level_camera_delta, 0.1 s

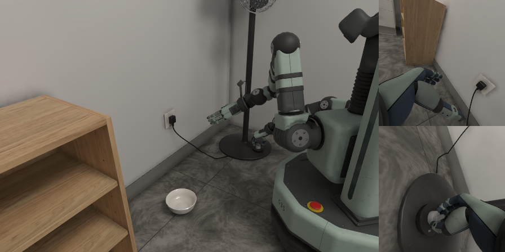R 376 820 1346, 5 98 20, -96 -1 26, 23, tips 13 22 104, 18 57 106, 3 58 106, -10 51 102. L 100 480 1075, -55 48 68, 69 -19 69, 81, tips 13 9 104, 18 -87 105, 3 -88 105, -10 -88 102. Camera 878, -2 45 89, 100 4 0

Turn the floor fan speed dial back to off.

R500495498500499500501t500499500i501500500m501500500r500501500 L469532521505495513486t500490501i500510501m500510500r500510500
